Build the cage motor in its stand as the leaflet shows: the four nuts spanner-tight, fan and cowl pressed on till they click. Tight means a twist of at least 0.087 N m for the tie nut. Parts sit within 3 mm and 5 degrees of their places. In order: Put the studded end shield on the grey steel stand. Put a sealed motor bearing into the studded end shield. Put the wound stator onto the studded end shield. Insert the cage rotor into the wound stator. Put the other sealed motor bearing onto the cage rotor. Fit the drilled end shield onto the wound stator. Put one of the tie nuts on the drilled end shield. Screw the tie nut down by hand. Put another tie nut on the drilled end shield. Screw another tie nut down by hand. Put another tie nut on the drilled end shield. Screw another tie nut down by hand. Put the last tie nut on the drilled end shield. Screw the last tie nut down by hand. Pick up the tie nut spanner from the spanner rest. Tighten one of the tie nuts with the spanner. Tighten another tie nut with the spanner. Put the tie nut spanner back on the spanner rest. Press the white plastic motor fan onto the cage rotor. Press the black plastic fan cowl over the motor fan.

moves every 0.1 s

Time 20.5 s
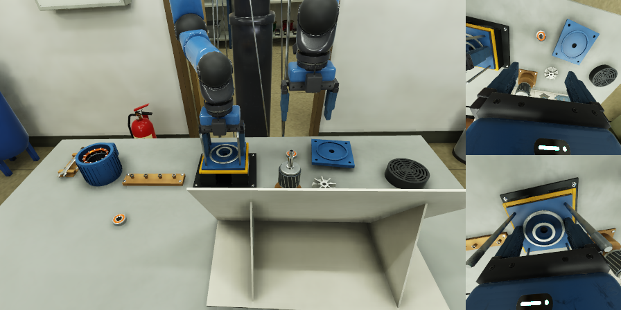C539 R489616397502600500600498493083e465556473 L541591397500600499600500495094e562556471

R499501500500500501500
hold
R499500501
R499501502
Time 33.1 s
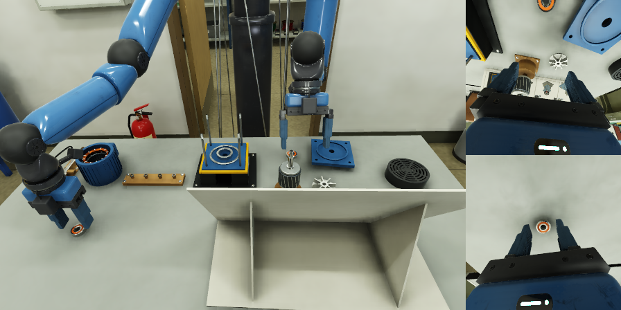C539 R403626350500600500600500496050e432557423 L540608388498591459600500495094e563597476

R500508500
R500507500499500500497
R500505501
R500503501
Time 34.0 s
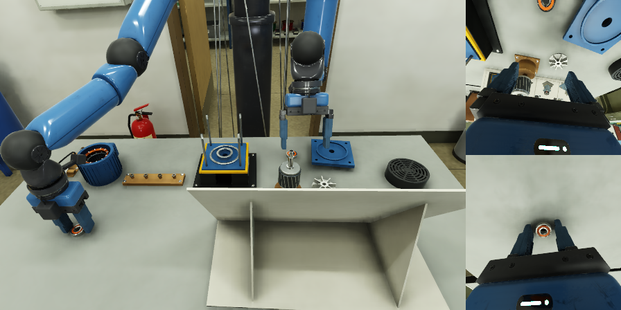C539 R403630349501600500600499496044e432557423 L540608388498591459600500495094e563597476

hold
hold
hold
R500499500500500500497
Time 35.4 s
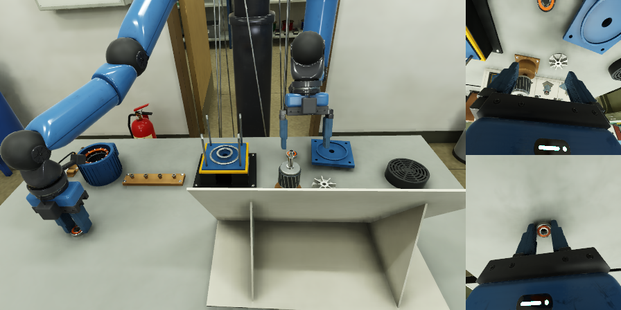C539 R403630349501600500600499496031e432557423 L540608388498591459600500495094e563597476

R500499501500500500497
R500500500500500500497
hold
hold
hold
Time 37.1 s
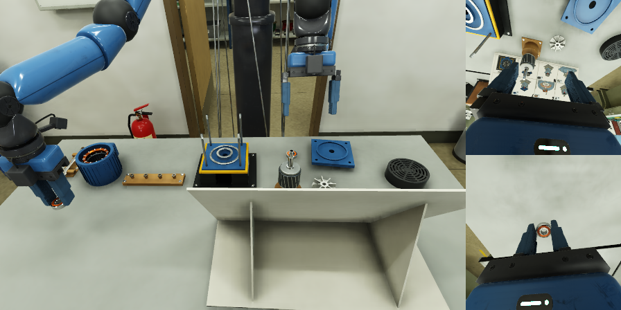C539 R403605349501600500600499496031e432535423 L540583388498591459600500495094e562574475

R501479500e500478500 L500479500e500479501
R500479501e500478500 L500479500e500479501
R500479501e500478500 L500479500e501479501
R500478500e500478500 L500478501e500479501
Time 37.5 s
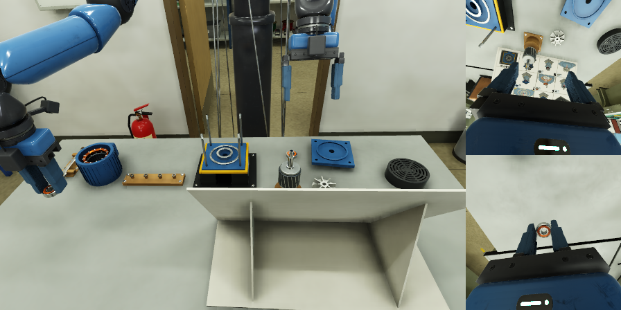C539 R403595350501600500600499496031e432525423 L540573388498591459600500495094e562565475

R500477500e500478499 L501478501e500479500
R500478500e500478500 L501478500e500479500
R500479501e500479500 L500479500e500479500
R500479501e500479500 L500479500e500479501
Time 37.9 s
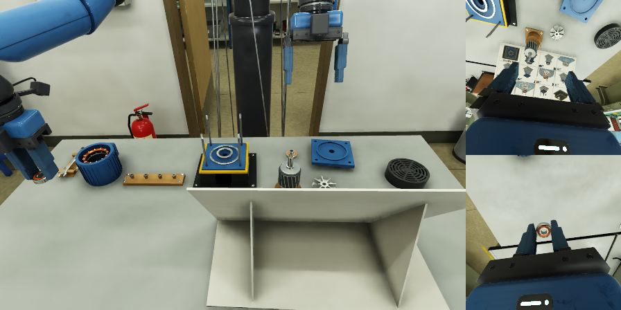C539 R403586350501600500600499496031e432516423 L540563388498591459600500495094e562555475

R500479500e500478499 L500480500e501479502
R500482500e499477498 L500483500e501480503
R500487500e499479498 L500487501e501483504
R500493500e500488499 L500492500e501491503
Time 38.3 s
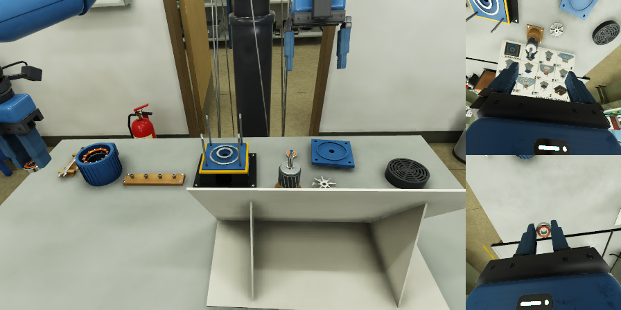C539 R403579350501600500600499496031e432506423 L540557389498591459600500495094e563546476

Re500498500 L500497500
hold
hold
hold
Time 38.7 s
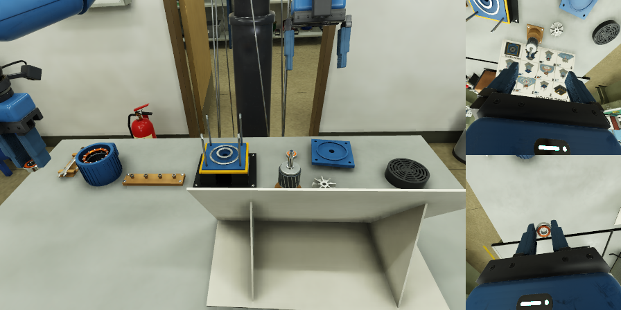C539 R403579349501600500600499496031e432506423 L540557388498591459600500495094e563546476

hold
R503499502 L500500501
R507499504 L500502501
R512499506 L501504502501500500500
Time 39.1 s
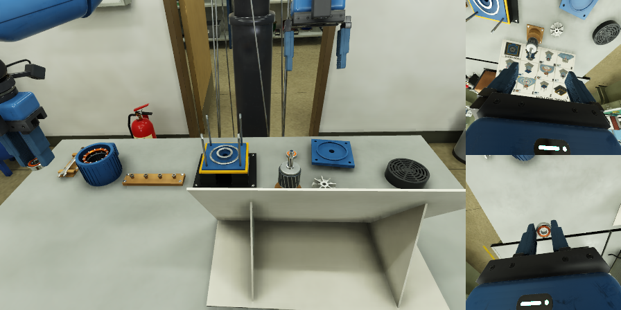C539 R404579350501600500600499496031e433508424 L540557388498591459600500495094e563546477

R517499508 L501506502502500500500
R524500512500501500500 L501508502503500500500
R529500516 L501510503504500500500
R532500518 L500512505505500500500
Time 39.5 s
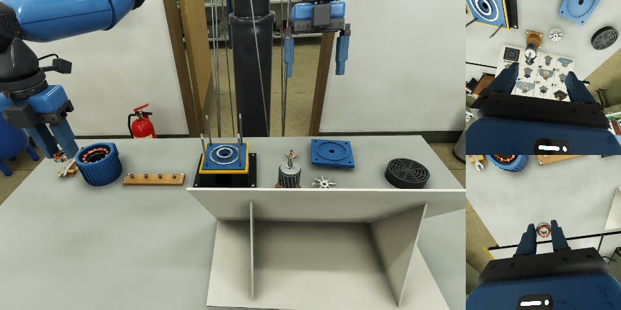C539 R416579356500600499600500495031e439519432 L541562390498593464600500495094e563546477

R533501517 L499514506506500500500
R531502517 L500516505506500500500
R529502518 L501516505506500500500
R530501517 L501517505507500499500
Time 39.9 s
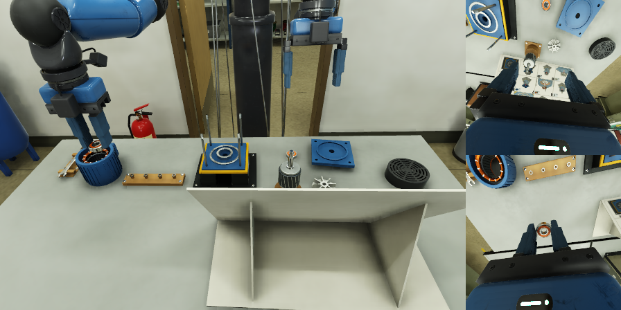C539 R430579364500600499600500495031e447529441 L541569392499596473600500495094e563546477

R531499516 L500518506508500499500
R532499517 L500519506508500500500
R533500518 L500519506507500500500
R533500518 L501517506507500500500
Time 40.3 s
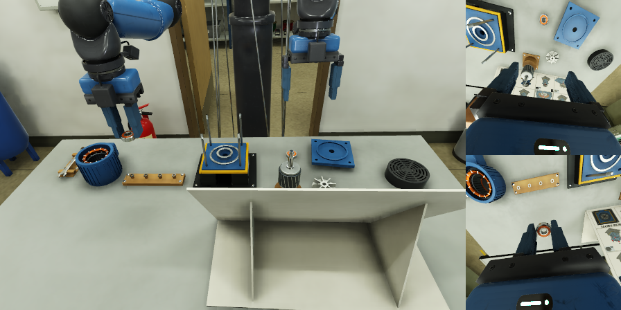C539 R444579372500600499600500495031e453535449 L541578394499599485600500495094e563546476

R531500518501501500500 L501516506507500500500
R531499517 L500516506506500500500
R531499516 L499515505505500500500
R532500516500500499500 L500513504505500499500
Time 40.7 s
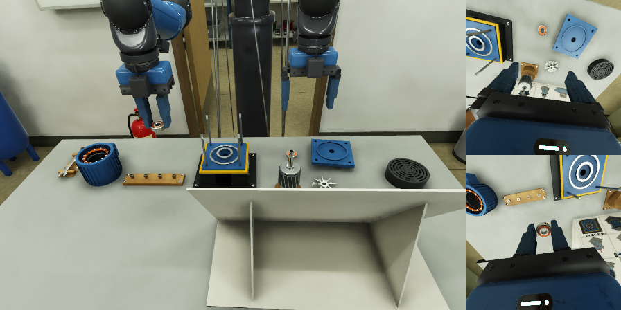C539 R458579379500600500600500494031e458539456 L541585397499600494600500495094e563545475

R533501517 L500510503504500499500
R534501517 L500508502503500500500
R533501517 L500507502502500500500
R532501517 L501504501502500500500
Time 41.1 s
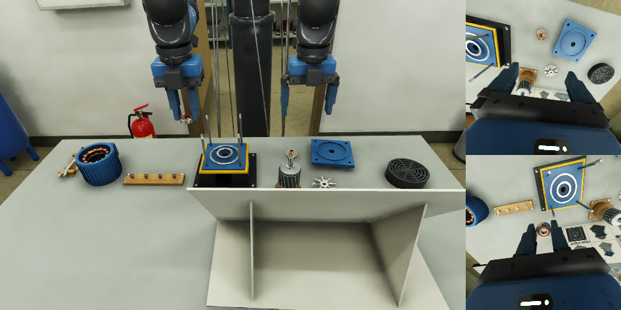C539 R473580387500600500600500494031e463541463 L541588398500600498600500495094e563545474

R532502518 L501502501
R531505517500501500500
R528510516
R523517513
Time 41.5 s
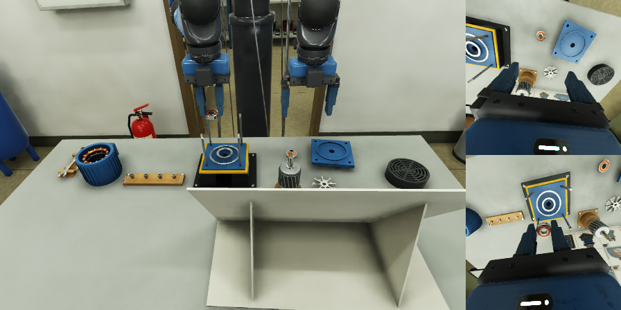C539 R486583394500600500600500493031e466543469 L541589398500600499600500495094e563545473

R517524510
R510530506
R504533503
R501533502
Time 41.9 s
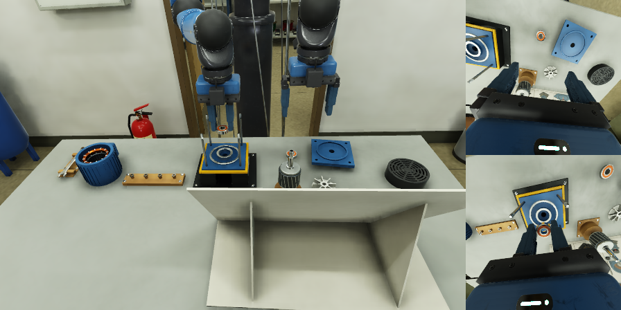C539 R489595397500600500600500493031e466544472 L541589398500600499600500495094e563545473

R500531500
R501527500
R501523501
R501516501 L500500500
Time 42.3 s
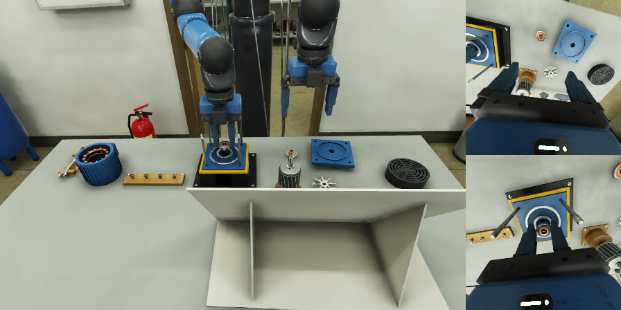C539 R490609397500600500600500493031e466544473 L541589398500600499600500495094e563545473

R500508500
R500503499
hold
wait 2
R500500501
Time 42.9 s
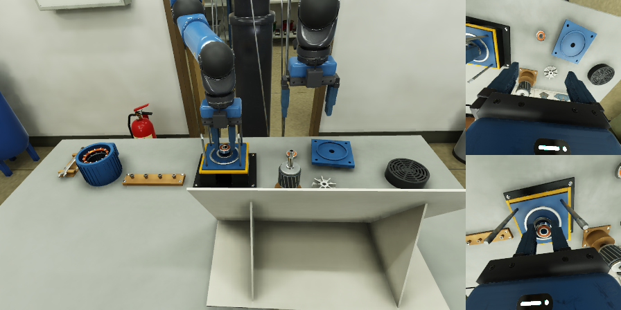C539 R490610397500600500600500493031e466544473 L541589398500600499600500495094e563545473

R499501501
R499501500
R499501500
R499502500
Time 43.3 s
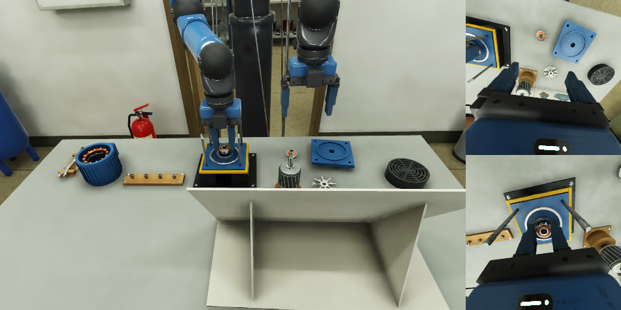C539 R489611397500600500600500493031e466544473 L541589398500600499600500495094e563545473

R500503500
R500502500
R500501500
R500501501
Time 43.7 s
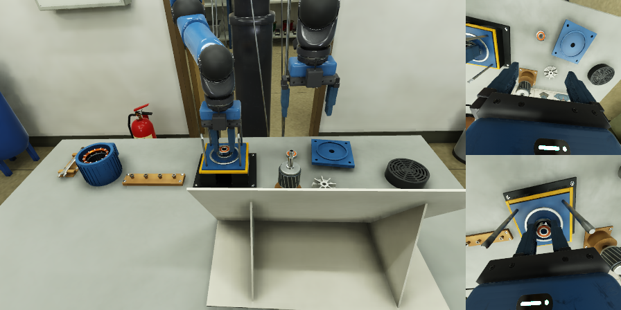C539 R489612397500600500600500493031e466544473 L541589398500600499600500495094e563545473

hold
hold
R500500500
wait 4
R500500499
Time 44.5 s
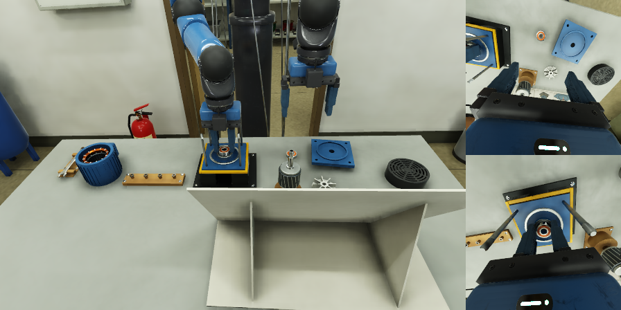C539 R489612397500600500600500493031e466544473 L541589398500600499600500495094e563545473

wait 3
R500500500
hold
R500500500
R500501500
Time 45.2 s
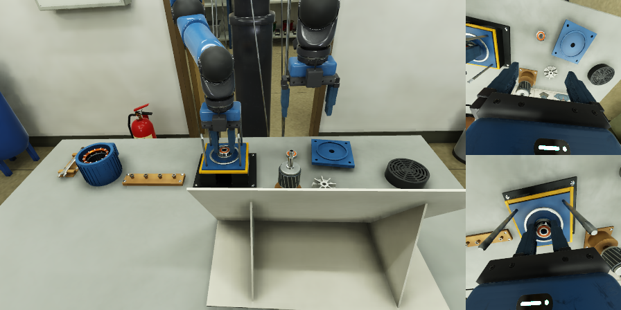C539 R489613396500600500600500493031e466544472 L541589398500600499600500495094e563545473

R500502500
R500502500
R500502499
hold
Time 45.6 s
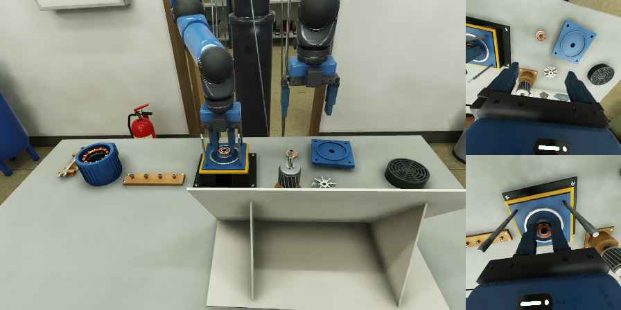C539 R489613397500600500600500493031e466544472 L541589398500600499600500495094e563545473

R500502499
hold
hold
R500503500
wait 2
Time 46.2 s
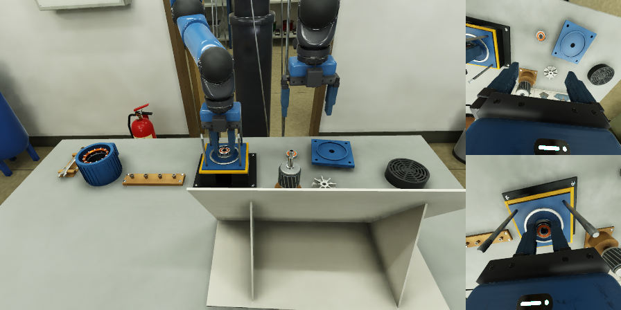C539 R489613397500600500600500493031e466544472 L541589398500600499600500495094e563545473

R500502499
R500501500
R500500500500500500497
hold
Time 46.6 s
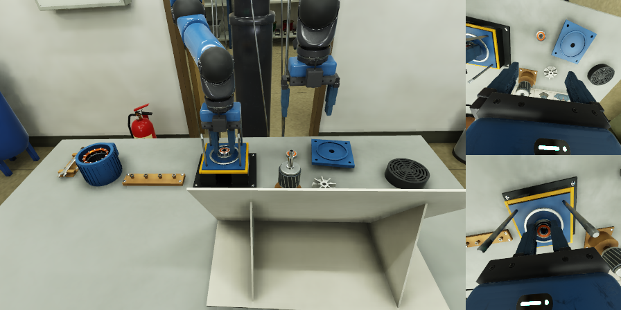C539 R489613397500600500600500493031e466544472 L541589398500600499600500495094e563545473

R500499501501500500500
hold
R500499501501500500500
R500500501502500499500
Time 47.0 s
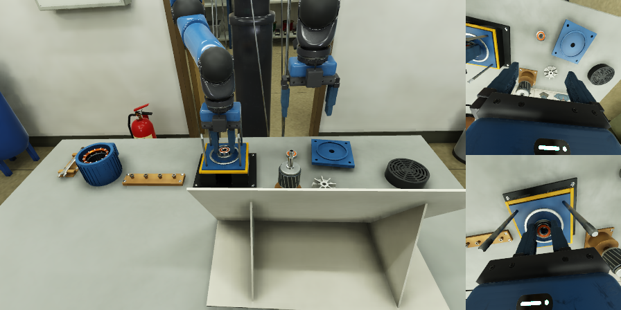C539 R489613397500600501600500493031e466544472 L541589398500600499600500495094e563545473

R500500500502500499500
R500500500502500500500
R500500500502500500500
R500501500502500500500
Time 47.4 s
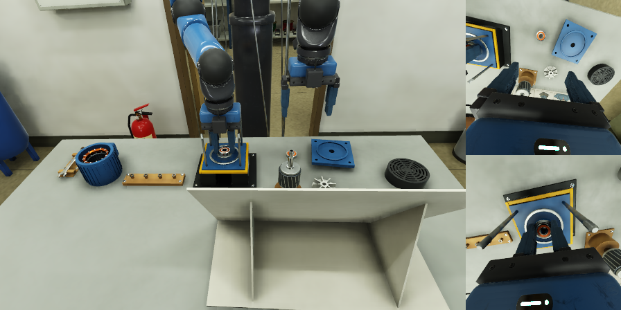C539 R489613397501600504600499493031e466543470 L541589398500600499600500495094e563545473

R499501500
hold
R499500500
R499501499501500500500
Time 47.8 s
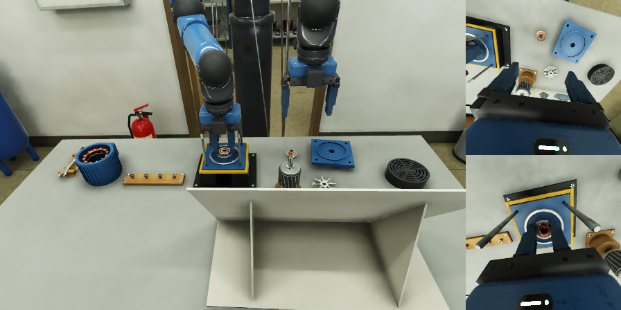C539 R489613397501600505600499493031e467543469 L541589398500600499600500495094e563545473

hold
hold
R500502499
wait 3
R500501499
hold
R500501500
R500500500
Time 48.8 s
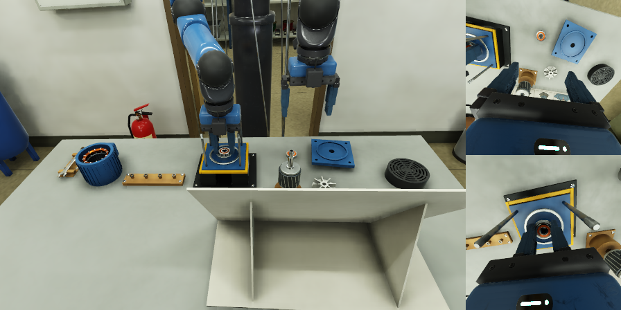C539 R489613397501600507600499493031e467543469 L541589398500600499600500495094e563545473

hold
R500499501500500500504
hold
R500499501499500500508
hold
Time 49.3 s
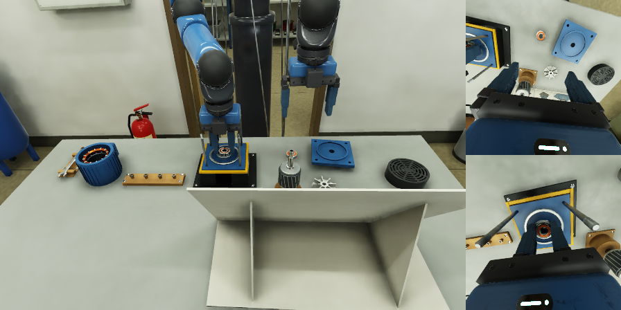C539 R489613397501600506600499493031e467543469 L541589398500600499600500495094e563545473

hold
hold
hold
hold
R499500499
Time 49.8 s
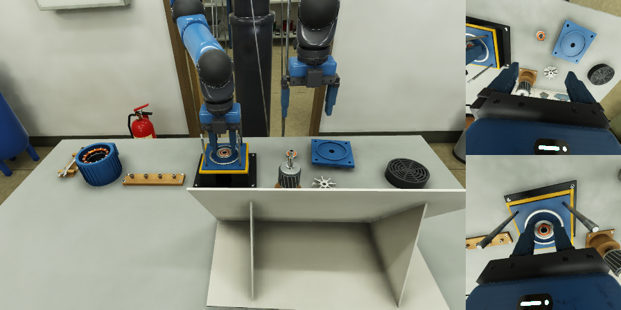C539 R489613397501600506600499493039e466543470 L541589398500600499600500495094e563545473

hold
R500500500
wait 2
R500497500
R500492500
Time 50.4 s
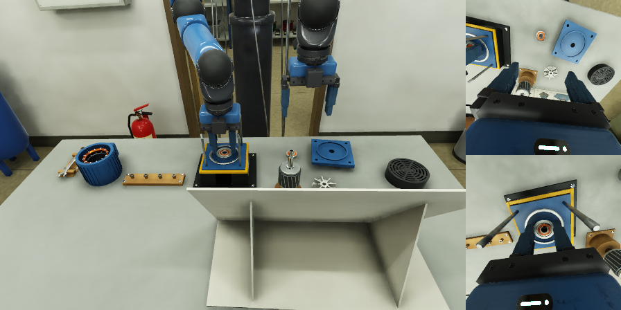C539 R489613397501600506600499493039e466543469 L541589398500600499600500495094e563545473

R498486499498500500500
R496480499497499500500
R490475500498499500500
R483474500498500501500
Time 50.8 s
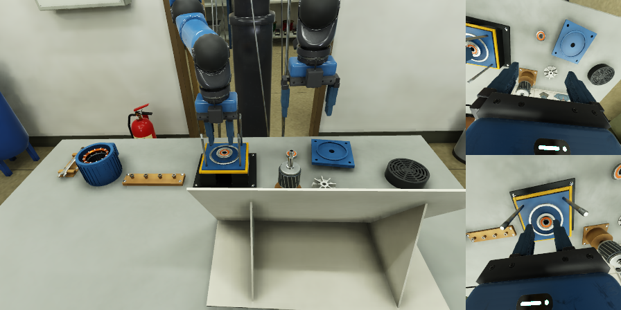C539 R487604396501600503600499494039e465544472 L541589398500600499600500495094e563545473

R475476500
R468479500499499500500
R466483499
R466486499499499500503
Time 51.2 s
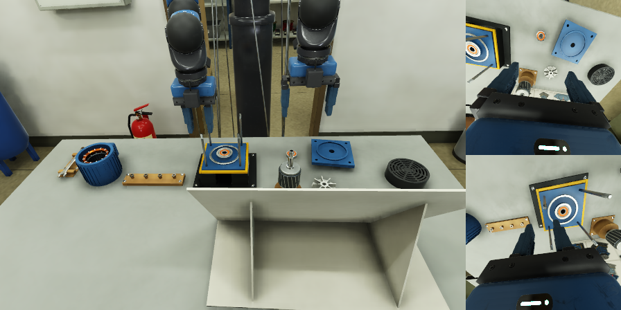C539 R474595396501600500600499495039e462545475 L541589398500600499600500495094e563545473

R466490500
R464496502
R462500502
R462502502
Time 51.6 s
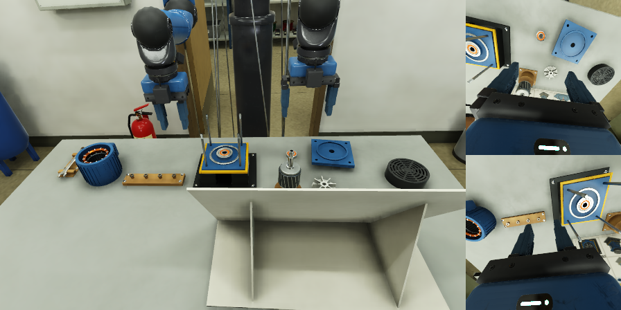C539 R458592396501600500600499496042e459545476 L541589398500600499600500495094e563545473

R461502502
R461502502
R461503501
R460503500
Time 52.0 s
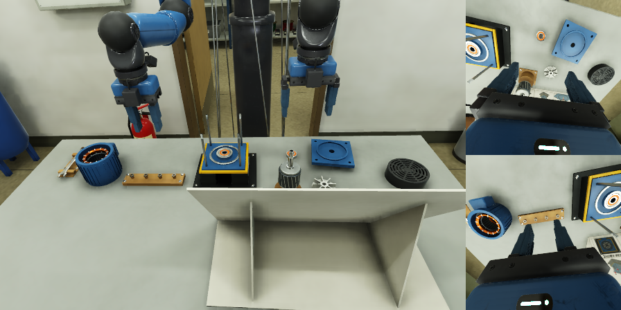C539 R440594397501600500600499496042e456545475 L541589398500600499600500495094e563545473

R460502500
R460501501500500501503
R460500502
R460500502
